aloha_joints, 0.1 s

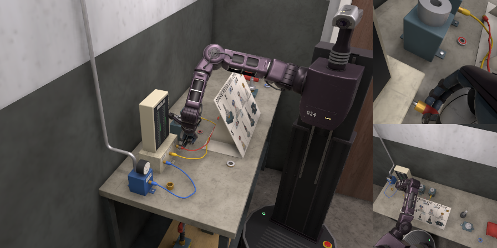R joints -53 114 12 96 -87 64 20, 365 -481 49, 39 -20 -90, -92 -14 -37, 9, tips 12 27 104, 19 48 105, 6 49 104, -9 36 47, -18 35 43. Torso joints 701. Base. Camera 1248 175 878, -68 -49 -54, -58 81 1
[-0.923, 1.985, 0.209, 1.683, -1.527, 1.124, 0.345, 0.11, 0.012, 0.027, 0.104, 0.019, 0.048, 0.105, 0.006, 0.049, 0.104, -0.009, 0.036, 0.047, -0.018, 0.035, 0.043, 0.701, 0.000, 0.000, 0.000]

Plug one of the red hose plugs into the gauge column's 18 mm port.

[-0.931, 1.983, 0.212, 1.653, -1.518, 1.121, 0.318, 0.00, 0.015, 0.042, 0.100, 0.018, 0.042, 0.103, 0.005, 0.041, 0.101, -0.009, 0.036, 0.047, -0.018, 0.035, 0.043, 0.701, 0.000, 0.000, 0.000]
